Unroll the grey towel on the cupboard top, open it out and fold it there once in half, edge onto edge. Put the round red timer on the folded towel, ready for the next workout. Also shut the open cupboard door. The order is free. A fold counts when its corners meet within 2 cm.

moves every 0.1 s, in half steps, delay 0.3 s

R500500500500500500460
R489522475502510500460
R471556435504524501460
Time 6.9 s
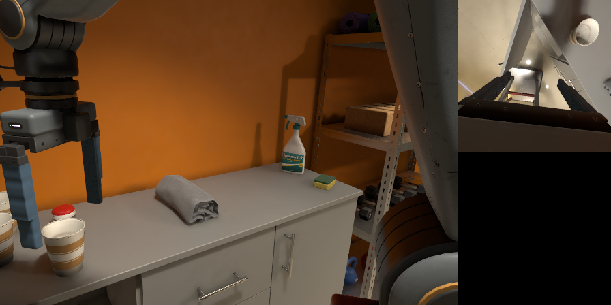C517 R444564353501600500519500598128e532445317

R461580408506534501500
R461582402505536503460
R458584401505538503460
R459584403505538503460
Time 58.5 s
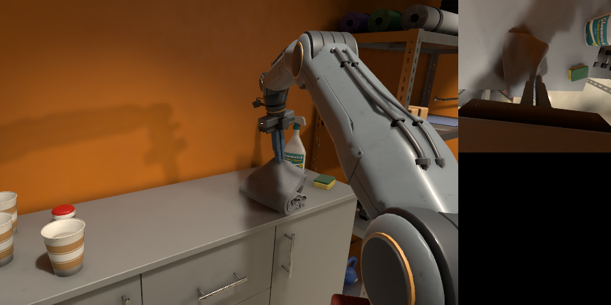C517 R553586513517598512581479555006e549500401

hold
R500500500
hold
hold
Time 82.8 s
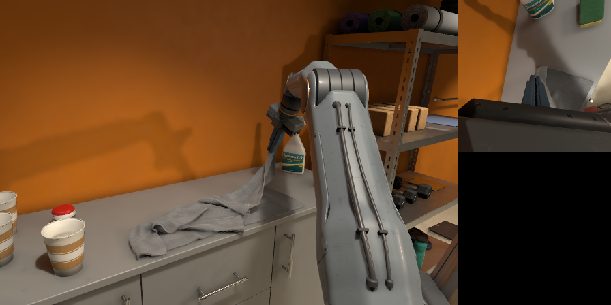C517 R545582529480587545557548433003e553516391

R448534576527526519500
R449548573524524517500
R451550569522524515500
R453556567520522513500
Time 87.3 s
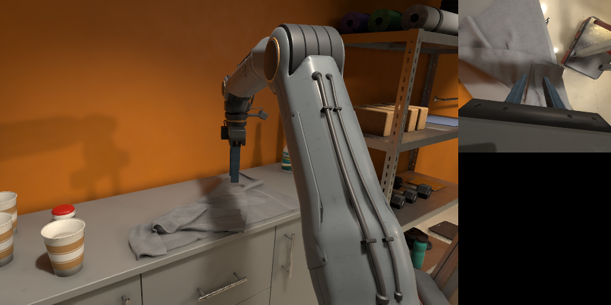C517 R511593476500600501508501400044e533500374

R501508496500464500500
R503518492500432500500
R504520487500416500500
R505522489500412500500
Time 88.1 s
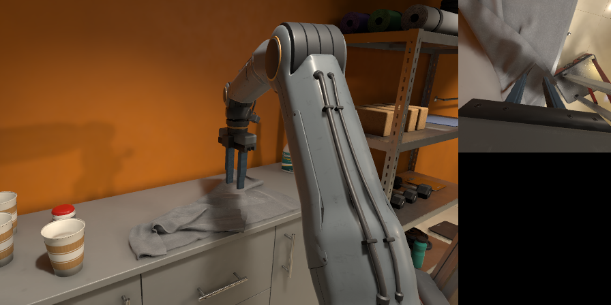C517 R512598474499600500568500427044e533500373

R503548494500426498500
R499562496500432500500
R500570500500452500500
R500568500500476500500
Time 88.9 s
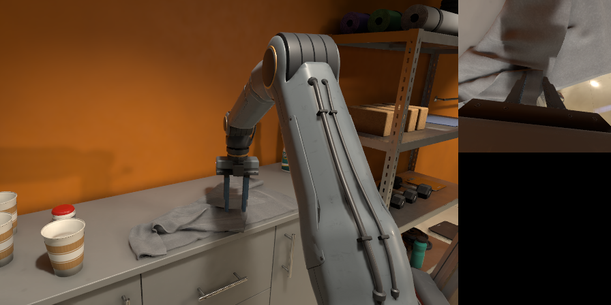C517 R513619471500600499600500509044e533503377

hold
hold
hold
hold
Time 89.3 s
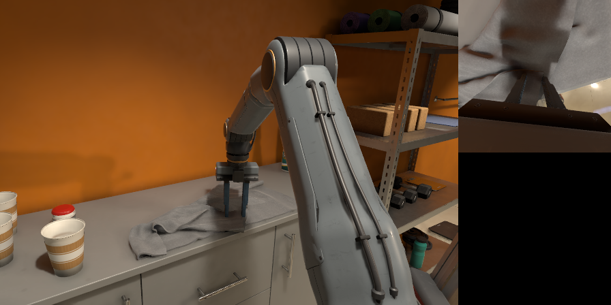C517 R513622471500600499600501510044e532505379

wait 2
R502500498500502500490
R502500498500502500490
R502502500500500500490
hold
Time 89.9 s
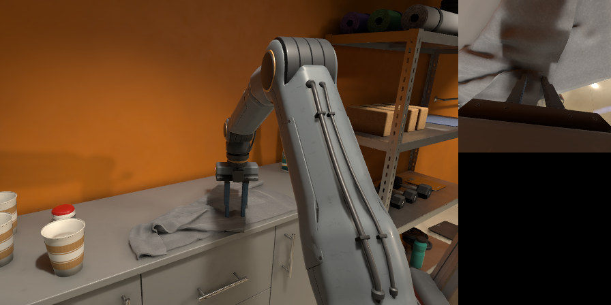C517 R513622471499600499600501510032e532505379

R500500500500500498497
R500500500
R500502500500500500491
R502502500500500500491
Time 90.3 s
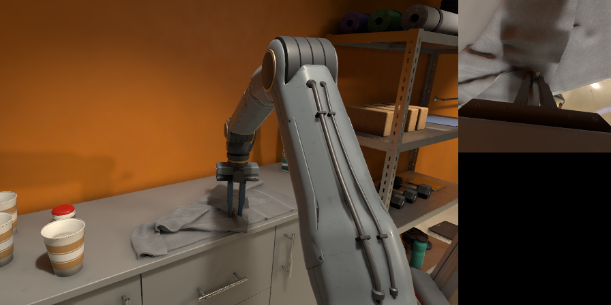C517 R513622471499600499600501509019e533504379

R502500500500500500495
R500500500500500500495
R500502500
hold
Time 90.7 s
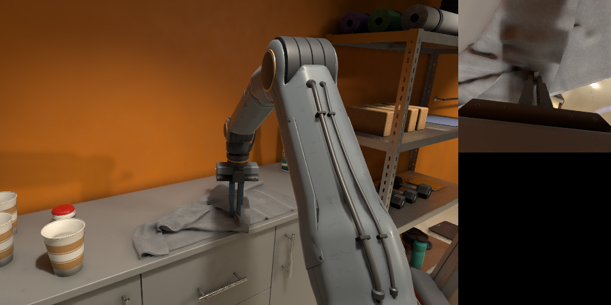C517 R513622471499600499600501509006e532504379

hold
R500500500500500498490
hold
R500502500
hold
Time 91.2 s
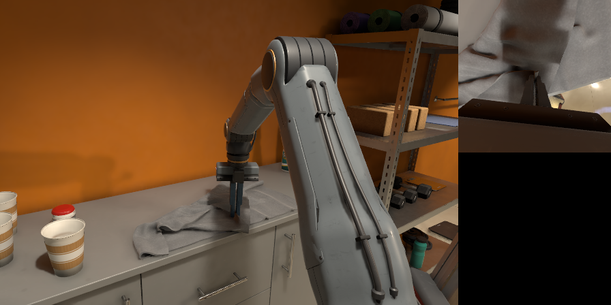C517 R513622471499600499600501509005e533504379

hold
R496466501502496500500
R488432502502490500500
R478416505500484500500
R467422509498478500500
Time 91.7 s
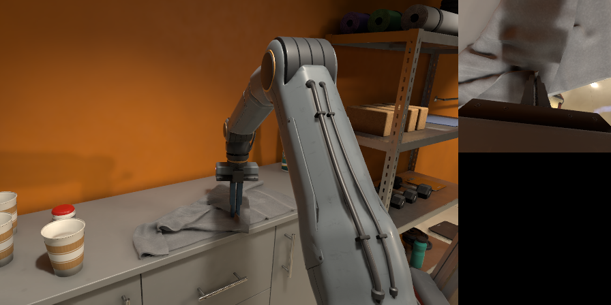C517 R513622471500600499600500510005e532505379

R453424512500470500500
R442426516500464500500
R434430519500462500500
R438438519500464500500
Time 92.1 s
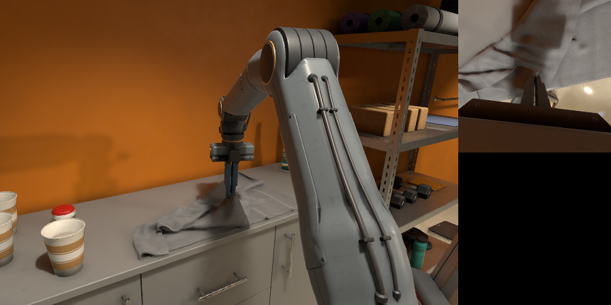C517 R507605473500600500597500523005e531502375

R461462511500476500500
R488488504
hold
hold
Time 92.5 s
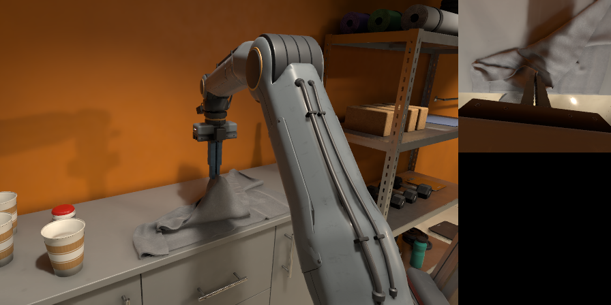C517 R494591477500600500588500548005e526504376

hold
hold
hold
hold
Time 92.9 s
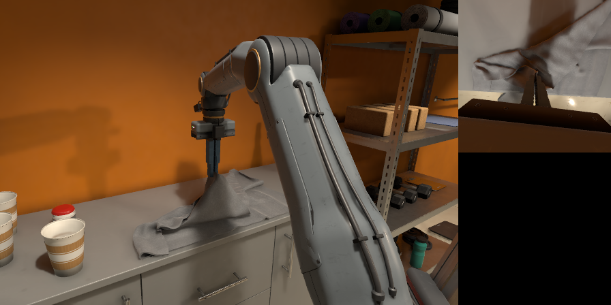C517 R494590477500600500587500549005e525505377

hold
hold
R464482515506478497500
R427466528513456492500
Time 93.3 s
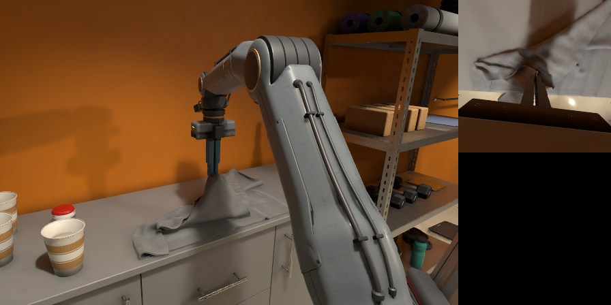C517 R494590477500600500587500549005e525505377

R408462535516448488500
R412462536516450488500
R410462536517448490500
R410462534517448490500
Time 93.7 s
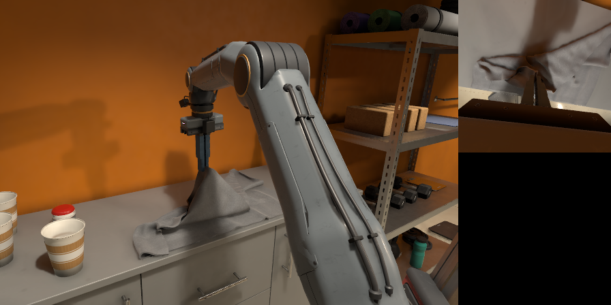C517 R484586480503600506575494565005e521507378

R406466533519448491500
R403476531519450491500
R399484528521450493500
R396496522522450495500
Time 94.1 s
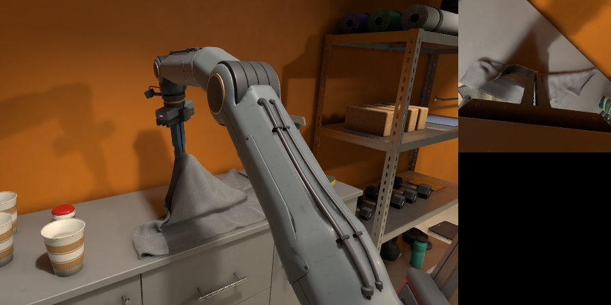C517 R464578488507598519545480587005e510514381

R395504516522452499500
R395518512520454501500
R396526506521458503500
R398528504521460505500
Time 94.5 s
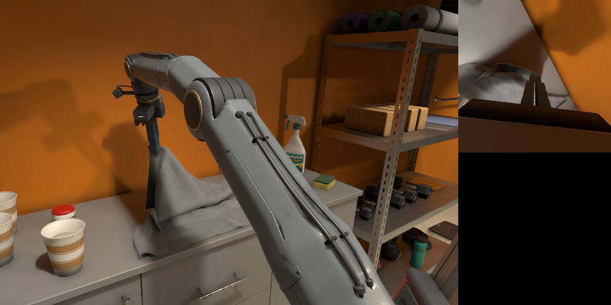C517 R442575493501594535509465593005e500521381

R397530500521460505500
R399536500519460506500
R400538493517462506500
R408544490513466504500
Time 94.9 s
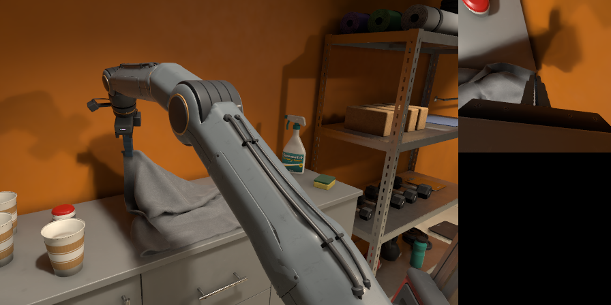C517 R420581495487588546481452586005e494523378

R415546483508472503500
R427548482504478501500
R432552477502482500500
R436554474500484500500
